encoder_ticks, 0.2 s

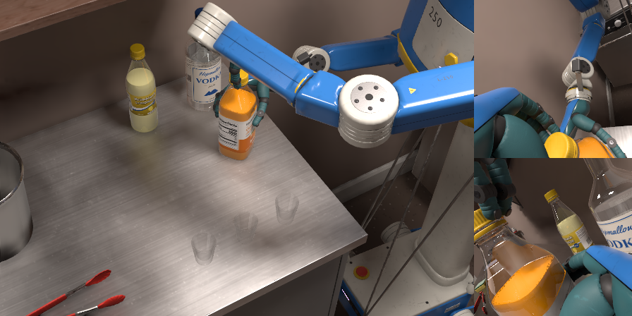R joints -29 0 -2 123 34 -20 47, 471 -198 108, 71 66 -26, 68 -73 0, 74, tips 16 2 125, 21 91 125, 4 91 125. L joints 83 7 -63 60 112 -83 -72, 471 -194 235, 0 0 -100, 74 67 0, 38, tips 21 -21 124, 19 -74 126, 2 -72 126. Torso joints 772. Base. Camera 990 839 1303, -29 -59 -76, -90 43 2
1718,2047,2023,3446,2437,1816,2581,74,16,2,125,21,91,125,4,91,125,2995,2131,1328,2731,3318,1109,1224,38,21,-21,124,19,-74,126,2,-72,126,772,0,0,2048

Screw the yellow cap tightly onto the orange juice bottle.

1719,2062,2023,3447,2448,1814,2583,96,16,-19,121,21,104,125,4,106,125,2995,2134,1329,2740,3317,1115,1239,67,17,-7,124,21,-91,125,4,-89,125,772,0,0,2048
